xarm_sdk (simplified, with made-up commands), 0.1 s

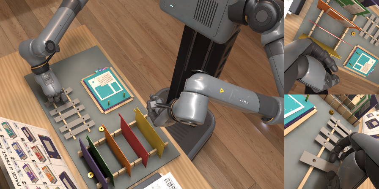R 532 -279 20, 0 0 -100, 28 96 0, 7, tips 16 29 108, 25 60 109, 6 45 64, -14 42 57. L 432 85 257, -50 -79 -36, -34 -20 92, 5, tips 17 -36 124, 24 -58 124, 6 -58 124, -14 -58 121. Camera 903 357 1091, -47 -31 -83, -63 77 6
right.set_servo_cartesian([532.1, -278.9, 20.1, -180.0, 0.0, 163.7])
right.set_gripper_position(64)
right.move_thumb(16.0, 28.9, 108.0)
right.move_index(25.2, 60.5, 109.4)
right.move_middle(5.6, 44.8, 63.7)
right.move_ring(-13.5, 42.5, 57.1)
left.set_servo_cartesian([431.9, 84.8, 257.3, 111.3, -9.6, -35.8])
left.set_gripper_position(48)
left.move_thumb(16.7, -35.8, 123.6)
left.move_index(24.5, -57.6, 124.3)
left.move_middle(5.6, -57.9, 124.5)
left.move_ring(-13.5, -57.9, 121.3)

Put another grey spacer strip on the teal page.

right.set_servo_cartesian([532.6, -277.9, 25.1, -180.0, 0.0, 163.7])
right.set_gripper_position(0)
right.move_thumb(19.1, 40.7, 103.0)
right.move_index(24.2, 50.5, 104.0)
right.move_middle(5.6, 44.8, 63.5)
right.move_ring(-13.4, 42.6, 57.3)
left.set_servo_cartesian([432.0, 84.9, 257.3, 111.3, -9.6, -35.8])
left.move_thumb(17.3, -36.4, 123.2)
left.move_index(24.3, -57.0, 124.5)
left.move_middle(5.6, -58.0, 124.5)
left.move_ring(-13.9, -57.8, 121.3)
